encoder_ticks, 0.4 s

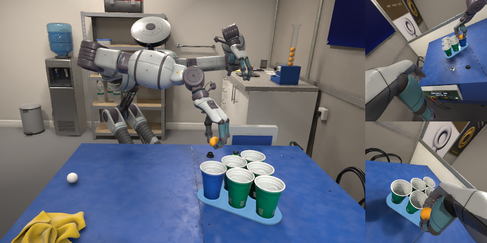R joints -29 135 60 83 80 -55 54, 941 -325 179, -1 1 -100, 98 -19 -1, 32, tips 22 31 153, 30 83 155, 6 82 154. L joints 130 55 -62 116 80 -90 42, 696 188 347, 0 0 -100, -96 29 0, 119, tips 21 14 152, 30 -130 154, 6 -130 154. Torso joints 280. Camera 1474 -1074 579, -65 69 -33, 72 69 2
1718,3587,2725,2987,2963,1419,2664,32,22,31,153,30,83,155,6,82,154,3527,2672,1338,3366,2960,1026,2530,119,21,14,152,30,-130,154,6,-130,154,280

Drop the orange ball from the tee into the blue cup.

1665,3609,2733,2830,3024,1470,2532,17,22,39,151,30,77,154,6,80,153,3527,2672,1338,3366,2961,1026,2529,119,21,14,152,30,-130,154,6,-130,154,280
